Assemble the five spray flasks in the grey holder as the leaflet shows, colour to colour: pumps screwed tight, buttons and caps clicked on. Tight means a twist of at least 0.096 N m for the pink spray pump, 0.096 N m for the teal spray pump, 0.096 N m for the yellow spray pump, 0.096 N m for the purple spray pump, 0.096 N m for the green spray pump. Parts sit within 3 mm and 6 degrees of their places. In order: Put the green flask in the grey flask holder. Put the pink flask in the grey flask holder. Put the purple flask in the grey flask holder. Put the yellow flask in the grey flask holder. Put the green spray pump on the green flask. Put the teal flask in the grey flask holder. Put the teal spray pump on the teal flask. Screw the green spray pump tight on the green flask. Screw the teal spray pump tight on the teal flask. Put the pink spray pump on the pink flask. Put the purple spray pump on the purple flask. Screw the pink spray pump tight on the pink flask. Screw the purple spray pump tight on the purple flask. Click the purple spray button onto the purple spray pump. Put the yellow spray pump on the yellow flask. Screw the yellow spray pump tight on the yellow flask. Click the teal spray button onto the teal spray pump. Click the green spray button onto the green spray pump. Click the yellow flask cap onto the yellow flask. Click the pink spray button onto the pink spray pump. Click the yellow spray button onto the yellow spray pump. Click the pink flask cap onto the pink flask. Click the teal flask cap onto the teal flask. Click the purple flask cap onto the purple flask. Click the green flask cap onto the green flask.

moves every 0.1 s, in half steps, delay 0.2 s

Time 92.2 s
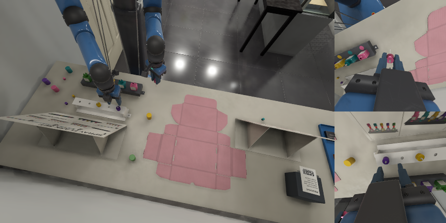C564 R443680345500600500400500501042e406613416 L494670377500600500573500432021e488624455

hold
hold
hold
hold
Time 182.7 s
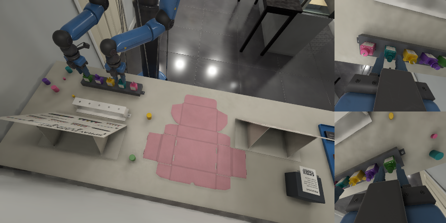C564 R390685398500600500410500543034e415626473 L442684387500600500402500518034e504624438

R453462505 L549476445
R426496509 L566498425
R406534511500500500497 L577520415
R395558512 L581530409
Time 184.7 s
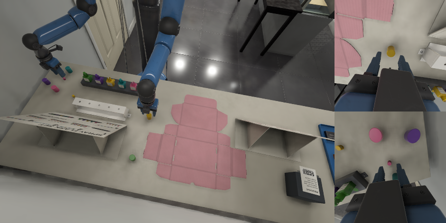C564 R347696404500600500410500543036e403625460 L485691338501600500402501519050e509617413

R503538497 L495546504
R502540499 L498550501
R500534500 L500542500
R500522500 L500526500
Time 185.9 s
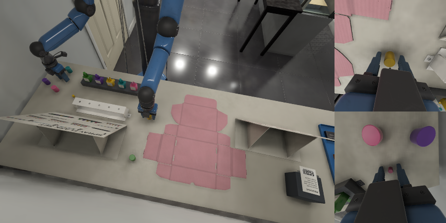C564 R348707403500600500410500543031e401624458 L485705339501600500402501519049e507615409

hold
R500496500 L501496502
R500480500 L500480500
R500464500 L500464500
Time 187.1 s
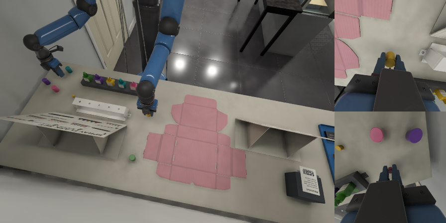C564 R348697403500600500410500543013e403625460 L485695339501600500402501519028e508617413

R500480500
R503456501
R515430499
R533414496
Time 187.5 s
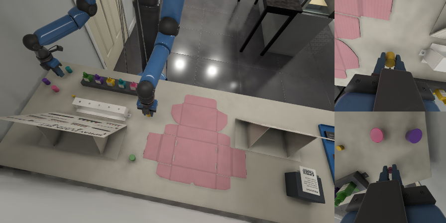C564 R348694403500600500410500543013e404625460 L485695339501600500402501519028e508617413

R565426490
R595448485
R615474482
R625494480
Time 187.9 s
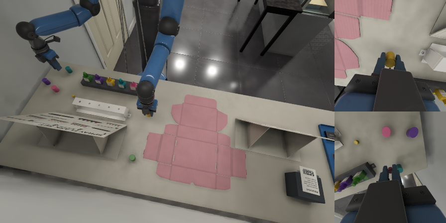C564 R355679402500600499410500543013e407626463 L484695339501600500402501519028e508617413

R627502479
R625502480
R625502480
R626504482
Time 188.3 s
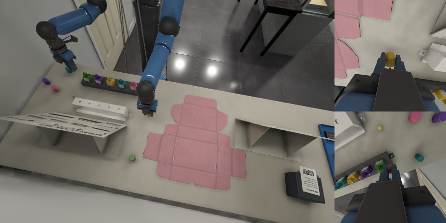C564 R385676397499600500410499543013e415626471 L485695339501600500402501519028e508617413

R627504479
R627502479
R627502479
R627502479
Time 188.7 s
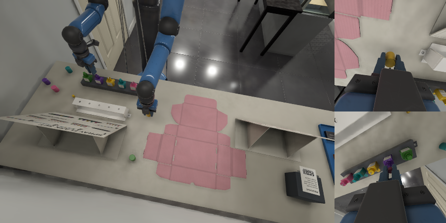C564 R412676392499600500410499543013e415626471 L485695339501600500402501519028e508617413

R627502479
R625502480
R619506480
R605508483
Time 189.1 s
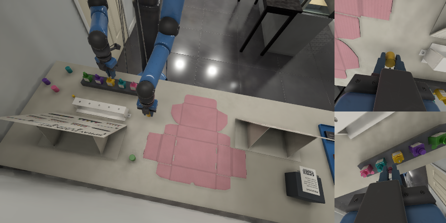C564 R439677387499600500410500543013e418626462 L485695339501600500402501519028e508617413

R577514490
R547516493
R521510498
R506504500
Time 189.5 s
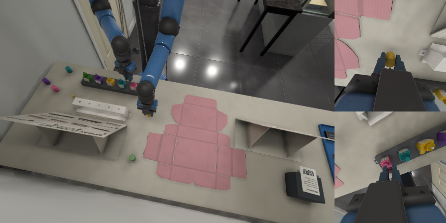C564 R459679384500600500410500543013e423624455 L485695339501600500402501519028e508617413

hold
hold
hold
R502502499
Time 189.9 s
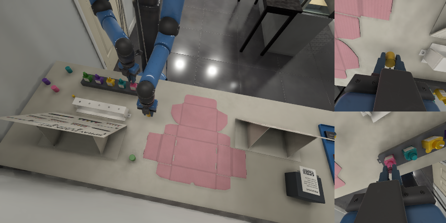C564 R460680384500600500410500543013e423624455 L485695339501600500402501519028e508617413

R500504500
R500508500
R501512502
R500512500
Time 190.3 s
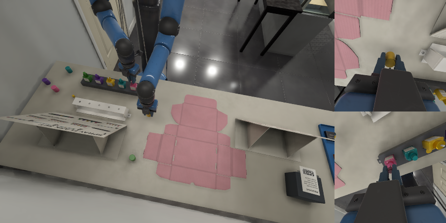C564 R460681384500600500410500543013e423624455 L485695339501600500402501519028e508617413

R500512500
hold
hold
hold
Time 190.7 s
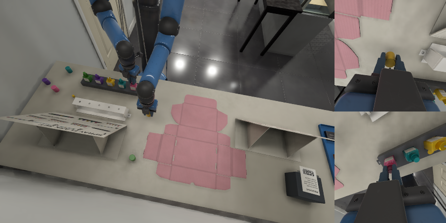C564 R460684384500600500410500543013e423624455 L485695339501600500402501519028e508617413

R500506500
R500514500
R500514500
R499514503
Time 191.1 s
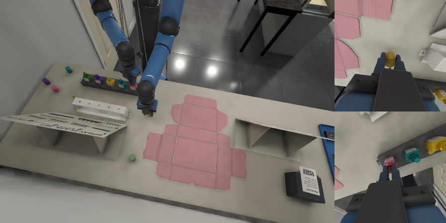C564 R460685384500600500410500543013e423624455 L485695339501600500402501519028e508617413

R501514502
hold
R500508500
R500502500
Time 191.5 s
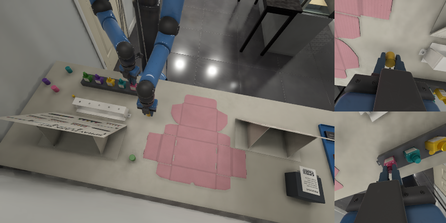C564 R460685384500600499410500543013e423624455 L484694340501600500402501519028e508617413

R500498500 L501500497
R500492500
hold
hold
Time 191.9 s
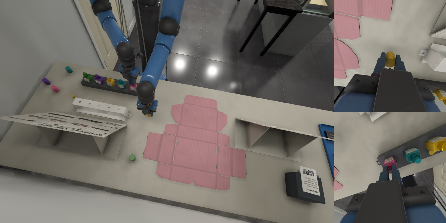C564 R460684383500600500410500543013e423624455 L485695339501600500402501519028e508617413

hold
hold
hold
R500502500
R501506502500500500521
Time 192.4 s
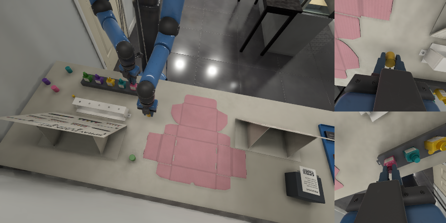C564 R460684384500600500410500543013e423624455 L485695339501600500402501519028e508617413

hold
hold
hold
hold
